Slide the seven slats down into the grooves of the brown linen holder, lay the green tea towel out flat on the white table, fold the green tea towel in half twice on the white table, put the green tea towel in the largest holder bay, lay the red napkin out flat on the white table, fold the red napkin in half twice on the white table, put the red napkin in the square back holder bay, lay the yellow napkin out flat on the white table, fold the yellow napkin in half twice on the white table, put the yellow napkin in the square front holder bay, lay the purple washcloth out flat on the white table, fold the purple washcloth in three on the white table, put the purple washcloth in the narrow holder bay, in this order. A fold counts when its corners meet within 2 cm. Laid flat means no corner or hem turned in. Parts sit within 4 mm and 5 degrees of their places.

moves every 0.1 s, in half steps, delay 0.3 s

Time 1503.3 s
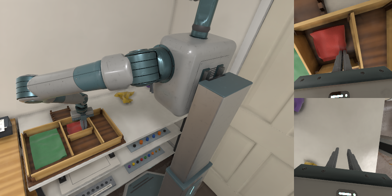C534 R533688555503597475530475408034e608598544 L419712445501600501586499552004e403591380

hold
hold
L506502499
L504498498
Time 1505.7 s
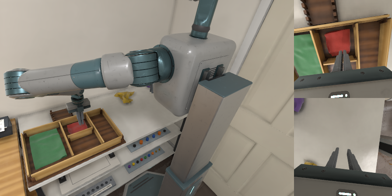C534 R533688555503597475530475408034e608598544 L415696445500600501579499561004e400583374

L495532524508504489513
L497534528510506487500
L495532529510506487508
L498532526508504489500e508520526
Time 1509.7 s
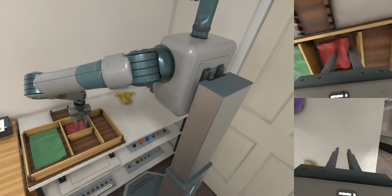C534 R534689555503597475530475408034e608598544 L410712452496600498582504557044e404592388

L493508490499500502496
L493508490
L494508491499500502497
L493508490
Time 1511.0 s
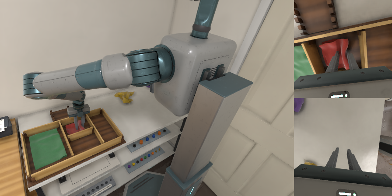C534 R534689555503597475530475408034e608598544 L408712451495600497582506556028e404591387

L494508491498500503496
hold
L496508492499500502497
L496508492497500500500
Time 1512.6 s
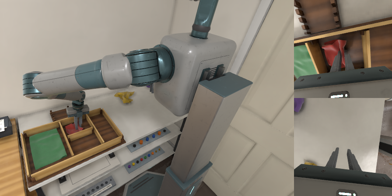C534 R534689555503597475530475408034e608598544 L406712450492600495582510556011e403591387

hold
hold
L499504494500500500497
hold
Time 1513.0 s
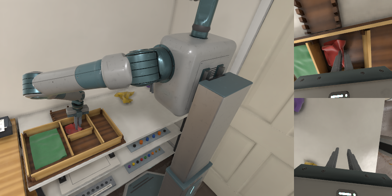C534 R534688555503597475530475408034e608598544 L406712449492600495582509556009e403591387

hold
hold
hold
L499504494499500502490
hold
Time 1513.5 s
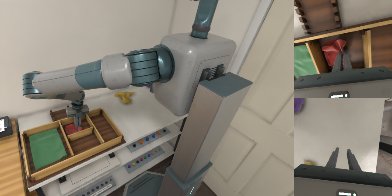C534 R534688555503597475530475408034e608598544 L406712449492600495582509556005e403591387

L501504496
hold
hold
hold
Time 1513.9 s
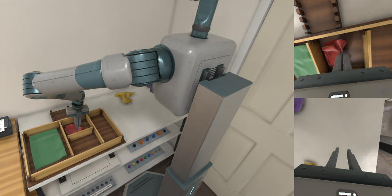C534 R534688555503597475530475408034e608598544 L406712449492600495582510556004e403591387

L499500494
L499494494
L498484493501500498500
L498476493
L499468492e490478493
R502498497499500502500 L499464492501500498500
R499496494498500503500 L500456493
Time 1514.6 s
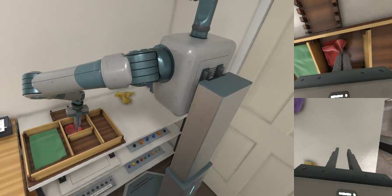C534 R533689555503597475530475408034e608598544 L406712449492600494582510556004e403591387

R497492488495498506500 L496448495
R491486478493496512500 L496440495500498500500
R490482470489496517500 L498430496
R488480463490494520500 L499426494500496500500
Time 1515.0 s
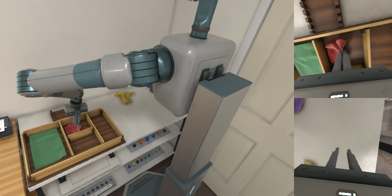C534 R533688555503597474530474408034e609599544 L405706448493600495582509556004e401586384

R486478462487494520500 L499422494
R485478461487494520500 L498422496498496499500
R486476462487494520500 L497422498498496499500
R486478462489494522500 L500424497498494499500
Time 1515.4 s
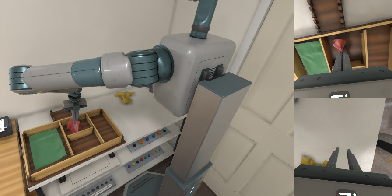C534 R532686552497595470534473410034e612599544 L404697447493600496582509557004e399581380

R484476462487494523500 L507428498500492500500e493462490
R485478461487494523500 L522436504501484498500
R483480459490496523500 L539444512501476498500
R483482459490496523500 L555454520502466497500
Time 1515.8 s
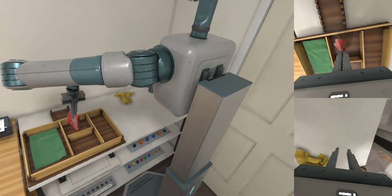C534 R529683545486592462541471414034e617600543 L404682447493600495580509559004e398574376

R482484458492498524500 L567462524504462498500
R480484460492498524500 L573466526504458498500
R483486459492498524500e521510489 L575468527504456498500
R480484460492498524500 L578466527505456496500
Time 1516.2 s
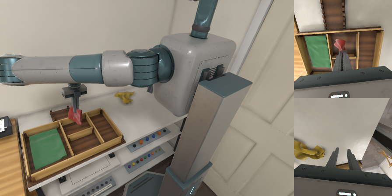C534 R526679538476586456548471417034e621601541 L409673449494600495572507569004e397570376

R482484458492498524500 L578468527505456496500
R480482460492498524500 L578468529505456496500
R482484461493498525500 L578468529502456497500e505500549
R482484461493498525500 L578468529502456497500
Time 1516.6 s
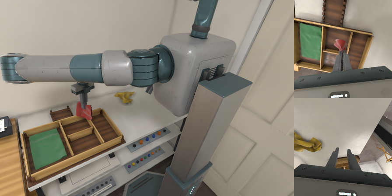C534 R523677532466581452552474419034e626603539 L419668453496600497555505583004e397570380

R482484461493500525500 L577468531502456497500
R480486460492500524500 L577472531504456498500
R480488460495500524500 L577478531504456498500
R478490460495500524500 L577482534501456498500
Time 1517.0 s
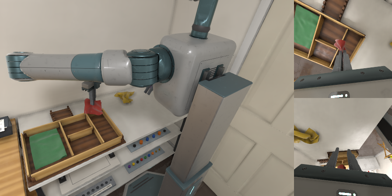C534 R519675525455572448557478421034e629605536 L434662459499600499529502596004e398571387

R476490462495502526503 L577486534501454498500
R478494463493502525500 L577488534500454500500
R478494463495502526495 L577488534500456500500
R478494463496502525500 L578488537500456500500e529512577
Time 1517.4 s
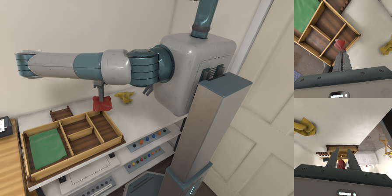C534 R516673518446564445560484422034e632609533 L447658465500600500504500600004e400572396

R479494461496502525500 L578488537500456500500
R478492463496504525500 L578488537500456500500
R478494463493504525500 L576488535500456500500
R480492464495502524500e502536471 L573488533501456498500
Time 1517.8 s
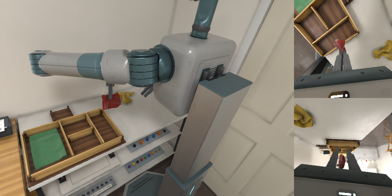C534 R512672513436553444561490421031e635614528 L460656471500600500478500598004e404575408

R481494465496502522503e498534473 L568490529501460498500
R485494471497502518500e497526478 L555492524501468498500
R487494477497502513496 L541494516500476500500
R494496488498502509500 L522496507
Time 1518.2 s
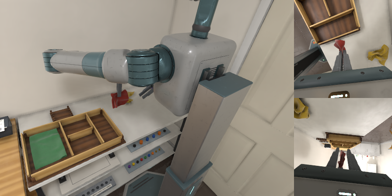C534 R508671507429542443561496421031e636620523 L472654478499600500454500589004e410578421

R498496493
hold
hold
L500498497
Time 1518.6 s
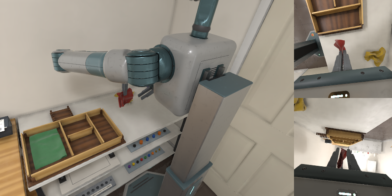C534 R506670503425534443560500420030e636623520 L480653482500600500440500580004e414580428

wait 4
R499498494 L500500497500498500500
hold
hold
hold
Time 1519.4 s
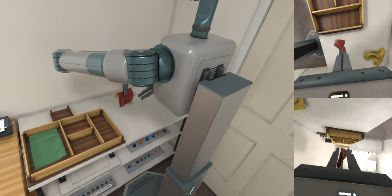C534 R506670503425534444560500420030e636624519 L480653482500600500440500580004e414580429

R501508498 L503514492497500498500
R506516499 L507534490492500494500
R508528499 L512556484486500489500
R508534499500498500500 L516572482483500487500
R510540500 L517580481481500485500
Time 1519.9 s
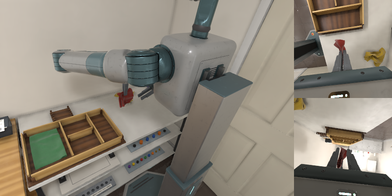C534 R506670502425534444560500420030e636624519 L480654482500600500439500579004e415580429

R510540500 L519584482479500484500
R513542500 L515580484481500485500
R512540501503500500500 L514578485482500484500
R512540501 L508572489484500485500
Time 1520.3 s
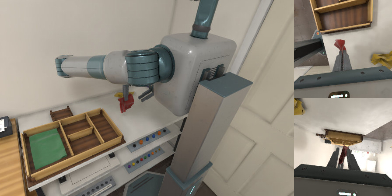C534 R507676503425533443561500420030e636626517 L483665479507599490440513579004e417588428

R512540501 L504570491483500487500
R511536498e489512494 L503566492484500488500e527536511
R508530499 L503564492484500488500
L500556497489498492500
